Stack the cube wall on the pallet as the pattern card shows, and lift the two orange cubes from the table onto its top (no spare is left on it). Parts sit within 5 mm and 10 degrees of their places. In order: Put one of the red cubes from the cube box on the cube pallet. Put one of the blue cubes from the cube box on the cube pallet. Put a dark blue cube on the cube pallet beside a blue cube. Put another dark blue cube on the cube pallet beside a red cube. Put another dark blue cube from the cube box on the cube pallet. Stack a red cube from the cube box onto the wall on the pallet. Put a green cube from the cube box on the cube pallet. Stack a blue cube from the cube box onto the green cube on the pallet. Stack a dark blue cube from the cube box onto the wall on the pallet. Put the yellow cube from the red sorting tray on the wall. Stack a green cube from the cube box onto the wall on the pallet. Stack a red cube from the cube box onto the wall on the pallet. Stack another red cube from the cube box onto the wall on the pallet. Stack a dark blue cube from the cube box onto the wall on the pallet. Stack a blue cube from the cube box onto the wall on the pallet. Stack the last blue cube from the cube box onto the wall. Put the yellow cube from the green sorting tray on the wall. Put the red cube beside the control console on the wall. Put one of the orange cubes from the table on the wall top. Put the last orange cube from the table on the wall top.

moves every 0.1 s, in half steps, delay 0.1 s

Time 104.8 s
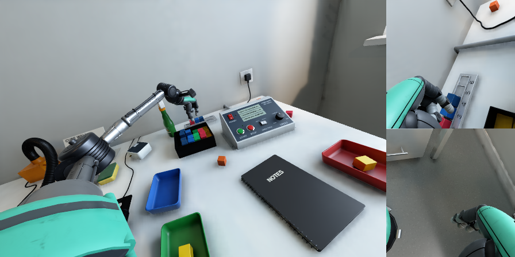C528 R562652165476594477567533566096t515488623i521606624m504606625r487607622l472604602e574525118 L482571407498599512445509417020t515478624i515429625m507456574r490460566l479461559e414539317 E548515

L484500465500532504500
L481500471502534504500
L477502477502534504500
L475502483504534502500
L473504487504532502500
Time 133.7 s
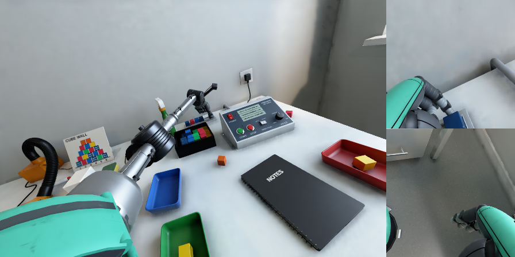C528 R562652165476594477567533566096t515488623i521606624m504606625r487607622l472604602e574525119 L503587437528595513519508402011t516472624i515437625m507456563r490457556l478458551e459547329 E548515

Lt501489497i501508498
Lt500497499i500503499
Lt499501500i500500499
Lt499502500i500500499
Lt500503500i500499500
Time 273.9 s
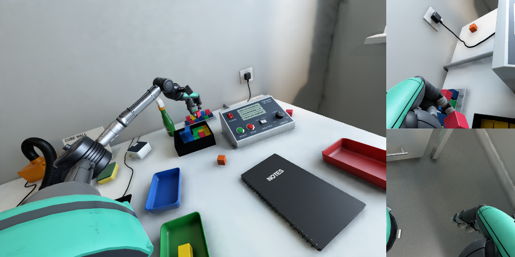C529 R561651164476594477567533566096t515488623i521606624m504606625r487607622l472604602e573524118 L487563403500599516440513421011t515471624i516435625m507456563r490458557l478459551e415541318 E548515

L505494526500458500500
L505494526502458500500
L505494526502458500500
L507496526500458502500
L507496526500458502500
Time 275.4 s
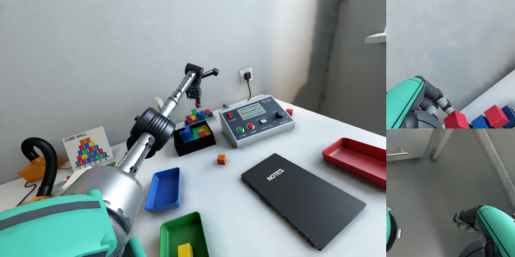C529 R561651164476594477567533566096t515488623i521606624m504606625r487607622l472604602e573524118 L489565432487599510519512403011t516471624i516435625m507455563r490457556l478459551e463537328 E548515

L498510502
L498506500
hold
hold
hold
L500504502500504500500
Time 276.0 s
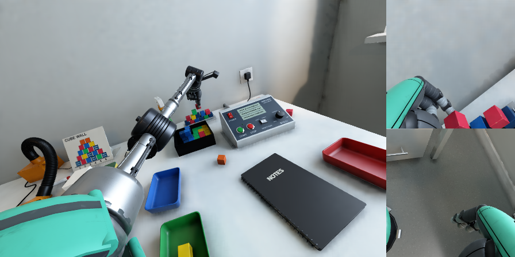C529 R561651164476594477567533566096t515488623i521606624m504606625r487607622l472604602e573524118 L489566433487599510519513403011t516471624i516435625m507455563r490457556l478459551e463538329 E548515

L498508504500506500500
L498514504500506500500
L500518502
L502520500
L502520500
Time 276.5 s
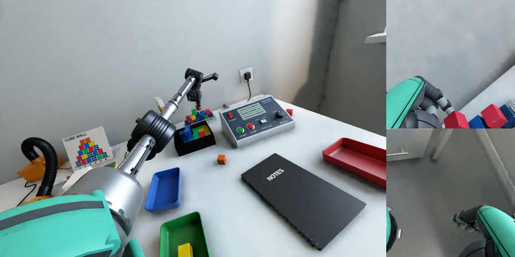C529 R561651164476594477567533566096t515488623i521606624m504606625r487607622l472604602e573524118 L489569433487599511515513402011t516471624i516435625m507455563r490457556l478459551e462540329 E548515

L500520500
L498518500
L496512500
L496508500
hold
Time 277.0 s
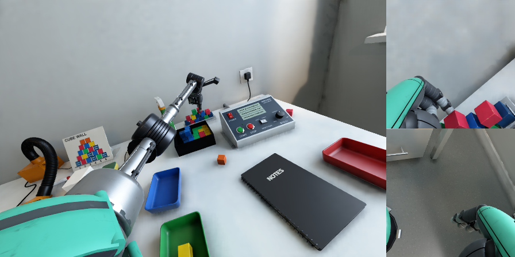C529 R561651165476594477567533566096t515488623i521606624m504606625r487607622l472604602e573524118 L489573434488599511515513402011t516471624i516435625m507455563r490457556l478459551e461542329 E548515

hold
Lt500494499i500506499
Lt500501500i500501500
Li500499500
Lt500502500i500499500
Lt500502500i500498500
Lt500502500i500497500
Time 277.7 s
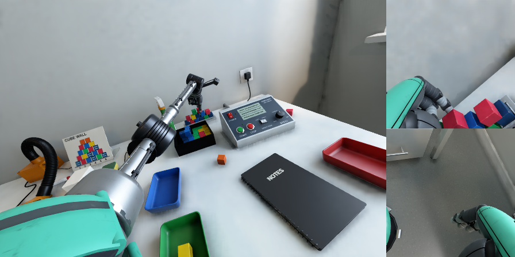C529 R561650164476594477567533566096t515488623i521606624m504606625r487607622l472604602e573524118 L489574434487599511515513402014t516473624i515433626m507455563r490457556l478459551e461543329 E548515

Lt500503500i500496500
Lt500503500i500498500m500501504r500502502l500501502
Lm500502507r500501504l501503503
Lm500502508l501502505
L500494500t500501500m500500506r500501507l500501503
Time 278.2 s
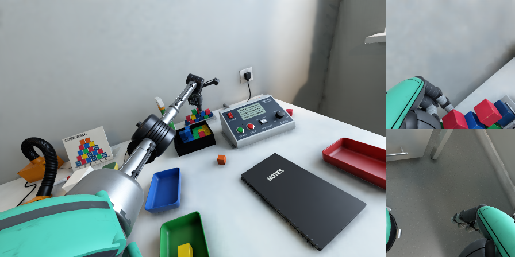C529 R561650164476594477567533566096t515488623i521606624m504606625r487607622l472604602e573524118 L489574434487599511515513402018t516476624i515430626m507457569r490458560l479461554e461543329 E548515

L500486502t499501500m500499504r500501505l500500502
L500470500m500500502r500501504l500500502
L500456494m500500502r500500502
L495454478500500498500
L482468457500500494500r500500501l501500502
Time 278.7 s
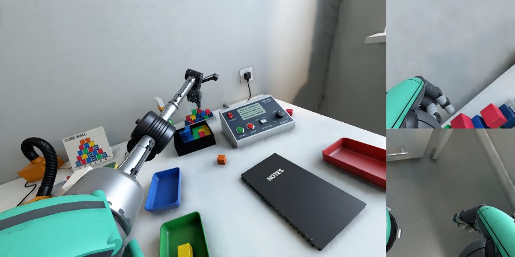C529 R561651164476594477567533566096t515488623i521606624m504606625r487607622l472604602e573524118 L489567433488599511515513402019t515477624i515430626m507457573r490460565l478461557e461540329 E548515

L469486441500502492500e388530491
L459496432498502490500
L457498430499502488500l500500501
L459500428499502488500
L459500428499502488500
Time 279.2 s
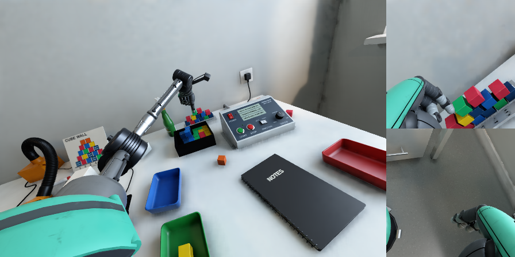C529 R562651165476594477567533566096t515488623i521606624m504606625r487607622l472604602e574525118 L480565417496599512515513402019t515477624i515430626m507457574r490460566l479461559e432546325 E548515

L457500430499504488500
L457498430499504488500
L457498428499502488500
L459498428499502488500
L457502428499502488500e425430427
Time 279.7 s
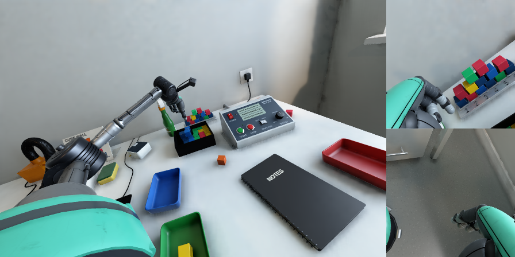C529 R562651165476594477567533566096t515488623i521606624m504606625r487607622l472604602e574525118 L469565400506599513514512402019t515477624i515430626m507457574r490460566l479461559e407536312 E548515

L465510436498502490500
L478522453
L493530470
L501534480
L503528486
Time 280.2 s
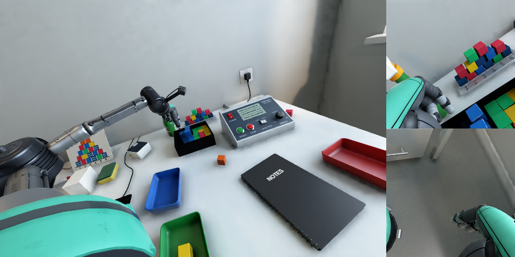C529 R562651165476594477567533566096t515488623i521606624m504606625r487607622l472604602e573524118 L464570389510599512514511402019t515477624i515430626m507457574r490460566l479461559e398526302 E548515

L503522488
L500512492
hold
hold
hold
L500504500500502498500
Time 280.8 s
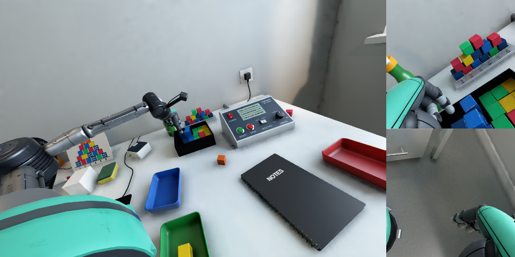C529 R562651165476594477567533566096t515488623i521606624m504606625r487607622l472604602e573524118 L464573387510599512514510401019t515477624i515430626m507457574r490460566l479461559e397526301 E548515

L498508500
L498514500
L498518498
L498522498
L498520498
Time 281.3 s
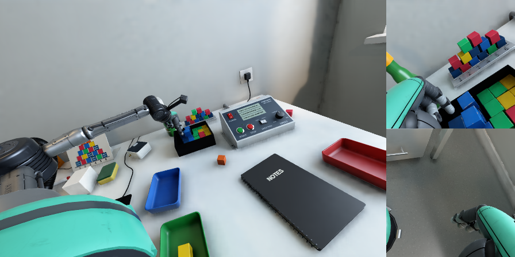C529 R562651165476594477567533566096t515488623i521606624m504606625r487607622l472604602e573524118 L464577387511599512513510401019t515477624i515430626m507457574r490460566l479461559e397525300 E548515

L500516500
L500510500
L500506500
hold
hold
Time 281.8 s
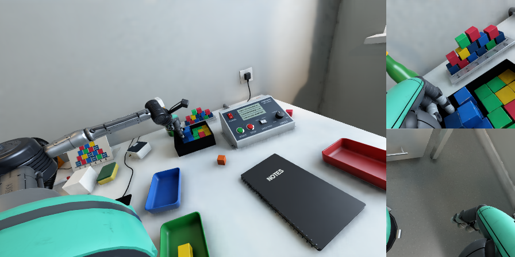C529 R562651165476594477567533566096t515488623i521606624m504606625r487607622l472604602e573524118 L464579387511599512513510401019t515477624i515430626m507457574r490460566l479461559e397525301 E548515

hold
Lt500495500i500506500
hold
Lt500495500i500506500
Lt500496500i500507500
Li500505499
Lt501493498i501509497m500500498r500500498l500500498
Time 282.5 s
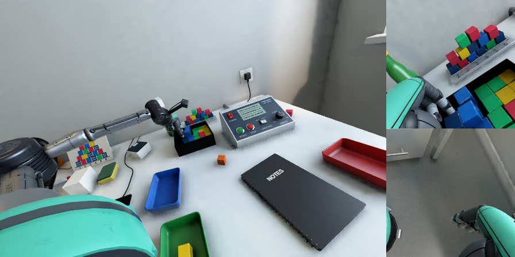C529 R562651165476594477567533566096t515488623i521606624m504606625r487607622l472604602e573524118 L464579387511599512513510401012t515473625i515435626m507457574r490460566l479461559e397525301 E548515

Lt501487496i502513495m500500497r500500497l501500497
Lt501486496
Lt501485496i502512496m500500497r500500497l501499497
Lm500500497r500500497
L500494500m500500497l500500498
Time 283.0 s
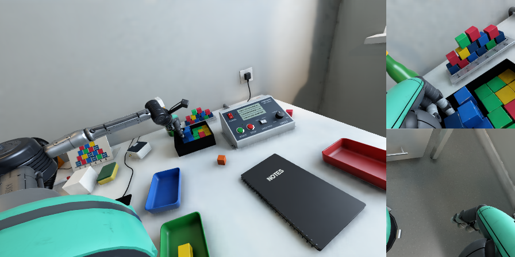C529 R562651165476594477567533566096t515488623i521606624m504606625r487607622l472604602e573524118 L464579387511599512513510401011t515473624i515437625m507456570r490460562l479460555e397525301 E548515

L500486498m500500497r500500497l500500498
L500476498
L498468500m500500497r500499497l500499498
L500460508
L503452518m500500497r500499498l500499498
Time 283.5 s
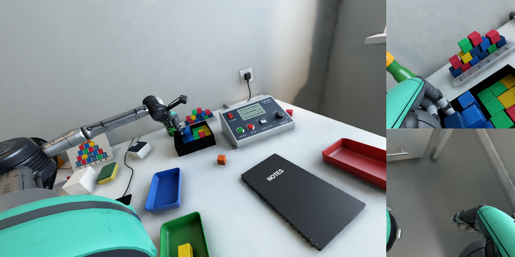C529 R562651165476594477567533566096t515488623i521606624m504606625r487607622l472604602e573524118 L464573387511599512513510401011t515473624i515437625m507456566r490459558l479460553e397525300 E548515

L521456533
L546468546500498502500
L566482555500496502500m500499499r500499499l500499499
L574486557500496500500
L569488559500496500500
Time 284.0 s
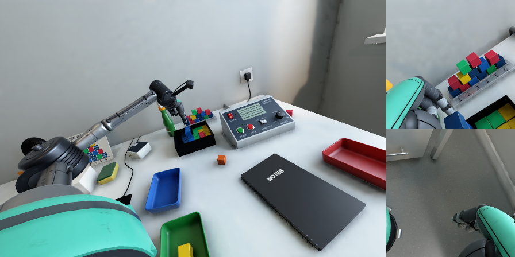C529 R562651164476594477567533566096t515488623i521606624m504606625r487607622l472604602e573524118 L476566398511599511514510402011t515472624i515437625m507455563r490458557l478458551e409538314 E548515

L563490565502496500500
L559494571502496500500e598538553
L555494573502496500500
L551492572
L547496570502496500500
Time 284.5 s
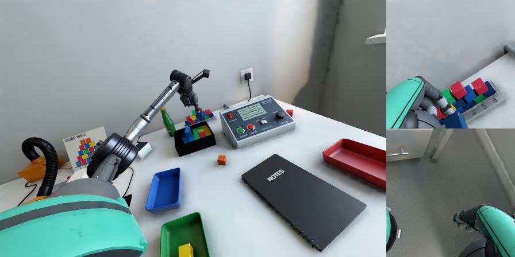C529 R562651165476594477567533566096t515488623i521606624m504606625r487607622l472604602e574525118 L491564415511599511517509402011t515472624i515437625m507455563r490458556l478458551e435547326 E548515

L535496568
L517496565504498500500
L501496564
L497498564
L500504554
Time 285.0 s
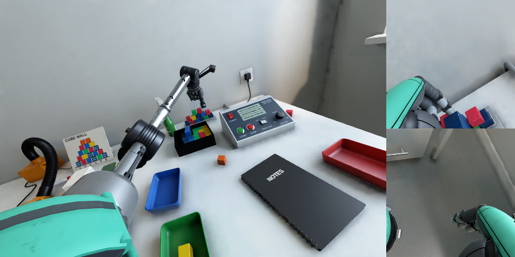C529 R562651165476594477567533566096t515488623i521606624m504606625r487607622l472604602e574525118 L496564430511599511518509402011t515472624i515437625m507455563r490458556l478458551e456542329 E548515

L500510536
L497512520
L494510510
L498508504
hold
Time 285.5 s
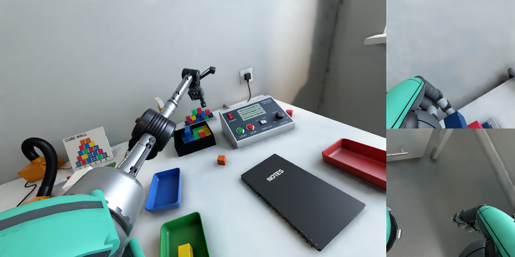C529 R562651165476594477567533566096t515488623i521606624m504606625r487607622l472604602e574525118 L496567435511599512518510402011t515472624i515437625m507455563r490458556l478458551e463539329 E548515

hold
hold
hold
L498502498500500502500
L498506496500498504500
L498512496
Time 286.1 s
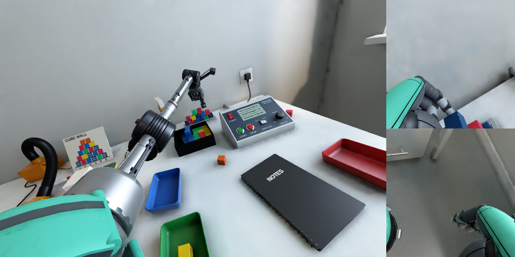C529 R562651165476594477567533566096t515488623i521606624m504606625r487607622l472604602e574525118 L496567435509599512519510402011t515472624i515437625m507455563r490458556l478458551e462540329 E548515

L496516498
L496516500
L498516500
L500516500
L498516500
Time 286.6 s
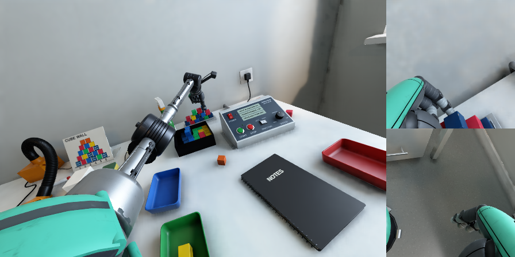C529 R562651165476594477567533566096t515488623i521606624m504606625r487607622l472604602e574525118 L496572435509599512519510402011t515472624i515437625m507455563r490458556l478458551e461543329 E548515

L498510500
L500506498
L502502498
hold
hold
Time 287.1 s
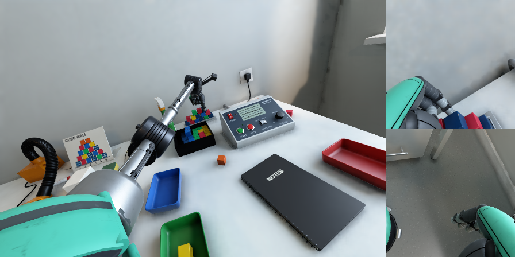C529 R562651165476594477567533566096t515488623i521606624m504606625r487607622l472604602e573525118 L496573435509599512519510402011t515472624i515437625m507455563r490458556l478458551e460544329 E548515

Lt501490498i501509498r500499499
Lt500497499i500503499r500499500
Lt500501500i500499500r500501500
Lt500502500i500499500r500501500
Lt500502500i500499500
Lt500503500i500498500
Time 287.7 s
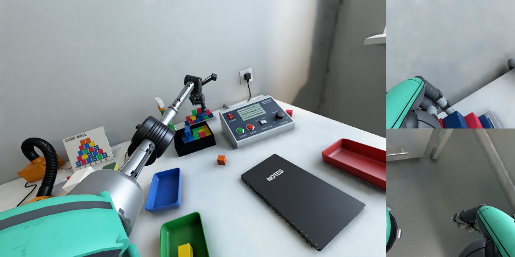C529 R562651165476594477567533566096t515488623i521606624m504606625r487607622l472604602e574525118 L496573435509599512519510402014t515474624i515434625m507455563r490458556l478458551e460544329 E548515

Lt500504500i500496500
Lt500503500m500500501r500500501
Li500497500m500501505r500501504l500501503
Li500498500m499502507r500501503
L500498500m499501507r500501507l501502506
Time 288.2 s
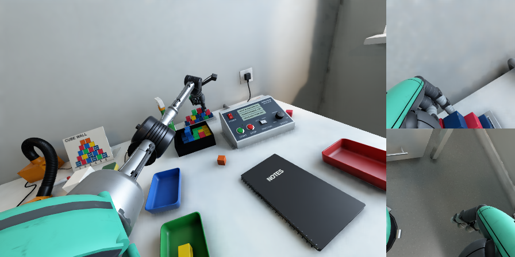C529 R562651165476594477567533566096t515488623i521606624m504606625r487607622l472604602e574525118 L496574435509599512519510402019t515477624i515430625m507456566r490459558l478459552e460544329 E548515

L500492500m499500506l500501503
L500482498m500500502
L500466494m500500502r500500502l500500502
L499456486500502500500m500500502r500500502
L491460468500510502500
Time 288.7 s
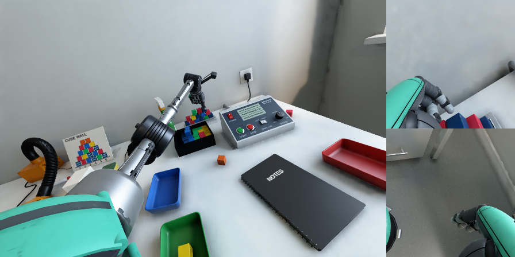C529 R562651165476594477567533566096t515488623i521606624m504606625r487607622l472604602e573525118 L496570434509599512519510402020t515478624i515429625m506457572r490460564l478460556e460543329 E548515

L484472449500522506500l501501502
L475488437499530512500m500499501e396524487
L473494431499536512500
L471500427497538514500l500500501
L471498427497540512500
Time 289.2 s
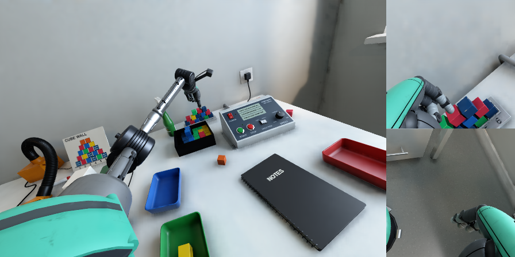C529 R562651165476594477567533566096t515488623i521606624m504606625r487607622l472604602e573524118 L490564420504599512497512401020t515478624i515429625m506457574r490460566l479461559e435547326 E548515

L473500437497540512500
L472502449498540510500
L476504463500540508500
L477504471502540504500
L481506477502540504500
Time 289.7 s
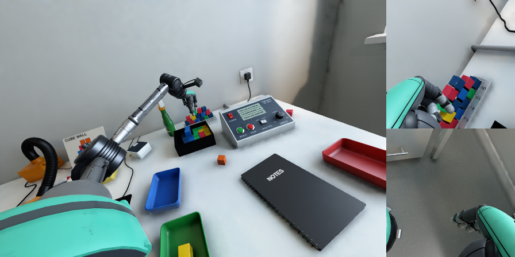C529 R562651165476594477567533566096t515488623i521606624m504606625r487607622l472604602e573524118 L483564408498599513463511408020t515478624i515429625m506456574r490460566l479461560e418543319 E548515

L479508479502540504500
L479510479502542504500
L477508479502540504500
L479508479502540504500
L479508479502540504500
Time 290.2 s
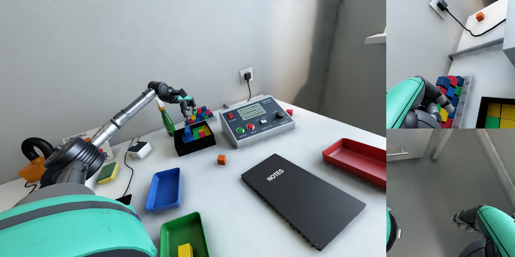C529 R562651165476594477567533566096t515488623i521606624m504606625r487607622l472604602e573524118 L478566402499599516433511426020t515478624i515429625m506456574r490460566l479461560e409537314 E548515

L479508479502540504500
L479508479502540504500
L479510479502540504500
L481512481502540504500
L485516487500536502500
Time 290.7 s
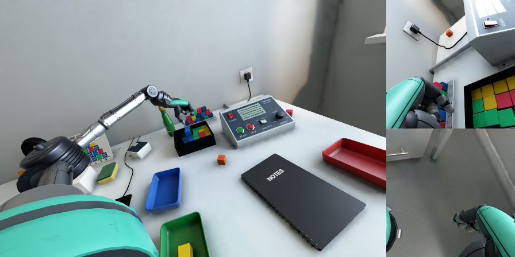C529 R562651165476594477567533566096t515488623i521606624m504606625r487607622l472604602e573524118 L473569397501598518412510454020t515478624i515429625m506456574r490460566l479461560e405533310 E548515

L486520491500532502500
L490520496500524500500
L494514498500518500500
L498508500
hold
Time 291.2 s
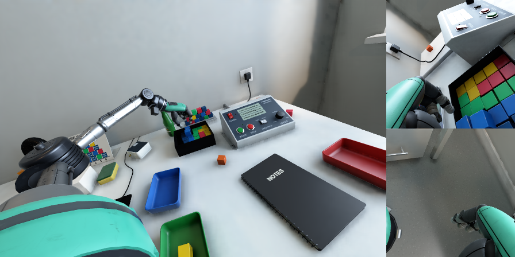C529 R562651165476594477567533566096t515488623i521606624m504606625r487607622l472604602e573524118 L470573396505598518404509475020t515478624i515429625m506456574r490460566l479461560e406535311 E548515

L500500500
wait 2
L500504500
L500510500
L500514498500502500500
L500516498
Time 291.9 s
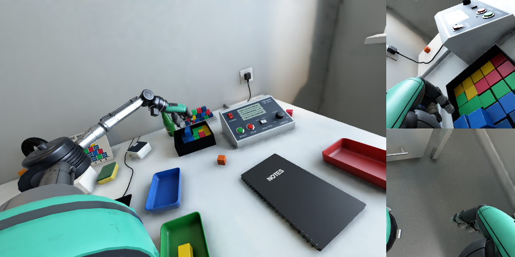C529 R562651165476594477567533566096t515488623i521606624m504606625r487607622l472604602e573524118 L470574396504598517404509475020t515478624i515429625m506456574r490460566l479461560e406535311 E548515

L500518498
L500520500
L500516500
L500510502
hold
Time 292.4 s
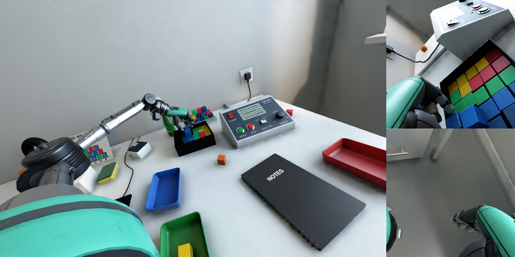C529 R562651165476594477567533566096t515488623i521606624m504606625r487607622l472604602e573524118 L471579396505598517403509476020t515478624i515429625m506456574r490460566l479461560e406535311 E548515

L500500500
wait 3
Lt501496500i500505500
hold
Lt500496500i500505500
Lt500497500i500506500
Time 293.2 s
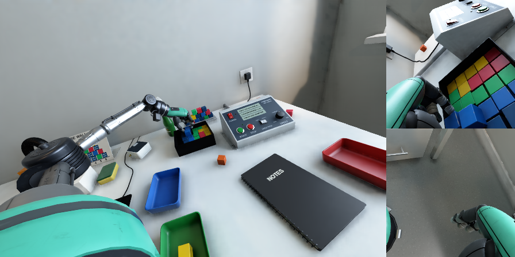C529 R562651165476594477567533566096t515488623i521606624m504606625r487607622l472604602e573524118 L471579396505598517403509476015t515474624i515433626m506456574r490460566l479461560e406535311 E548515

Lt500497500
Lt500500501i500501500
Lt500496499i500505498m500500499l500500499
Lt500491498i501509497m500500497r500500497l500500498
L500496500t501487496i502513496l501500497
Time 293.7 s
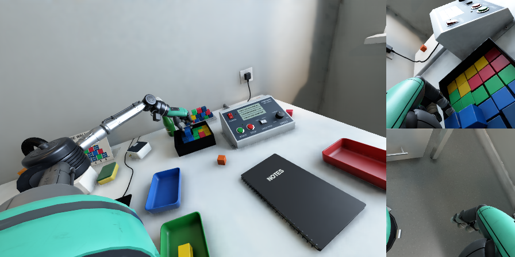C529 R562651165476594477567533566096t515488623i521606624m504606625r487607622l472604602e573524118 L471579396505598518403509476012t515474625i515436625m506456574r490460566l479461559e406535311 E548515

L498488498m500500497
L498476498t501487497i502512497m500500497r500500497l501499497
L500464500m500500497
L504462504500492500500m500500497r500500497l500500498
L506468504500480500500m500500497r499500497l500500498
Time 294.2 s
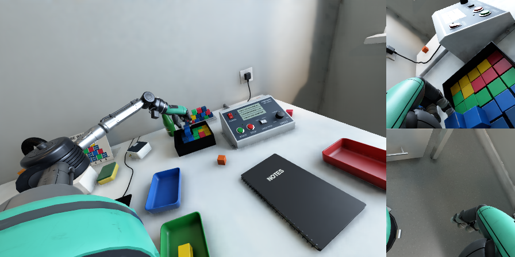C529 R562651165476594477567533566096t515488623i521606624m504606625r487607622l472604602e573524118 L470574396505598518404509475011t515472624i516437625m506456569r491460561l479460555e406535311 E548515

L508474502500470500500
L510476502500464500500m500500497r500499497l500499498
L512478503500460500500
L510482502500458500500m500500497r500499498l500499498
L510482504500458500500
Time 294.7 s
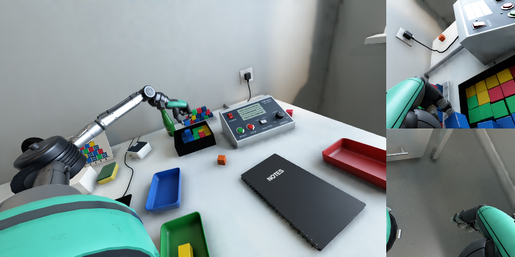C529 R562651165476594477567533566096t515488623i521606624m504606625r487607622l472604602e573524118 L473568397500598518414509449011t515472624i516436625m506456565r490459557l479460552e404532309 E548515

L510486506500458500500
L511486513500458500500m500499499r500499499l500499499
L511490517500458500500
L511492519500458500500
L509494520500458500500
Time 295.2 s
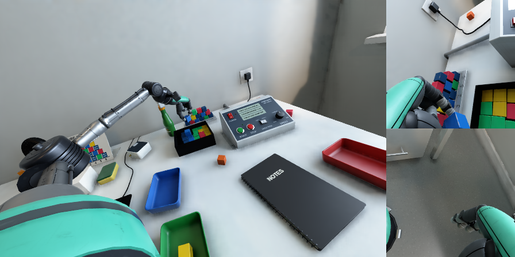C529 R562651165476594477567533566096t515488623i521606624m504606625r487607622l472604602e573524118 L475565399493598516438509422012t515472624i516436625m507455563r490458556l478458551e408536313 E548515

L507494520500458500500e535532530
L507494520500458502500
L509494520500458502500
L509496520500460502500
L507496520500460500500
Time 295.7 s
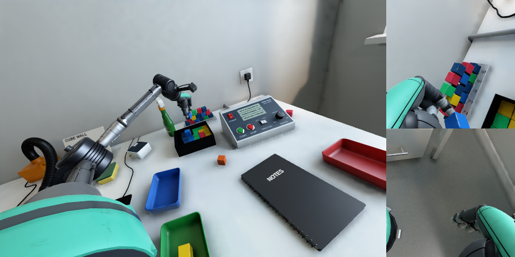C529 R562651165476594477567533566096t515488623i521606624m504606625r487607622l472604602e574525118 L477563404488599512470508405012t515472624i516436625m507455563r490458556l478458551e418544320 E548515

L505496520500458502500e549514526
L501494530500460502500
L498494550502464502500
L491496568502466500500
L484504579500468500500
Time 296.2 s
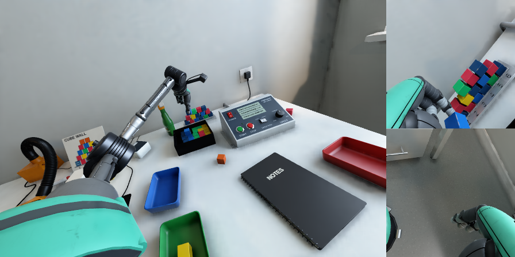C529 R561650164476594477567533566096t515488623i521606624m504606625r487607622l472604602e573524118 L477561413485598508503508400012t515472624i516436625m507455563r490458556l478458551e434546326 E548515

L482508577500474502500
L483512567502486502500
L486514551502494502500
L488516536
L495514522t502487496r499499500
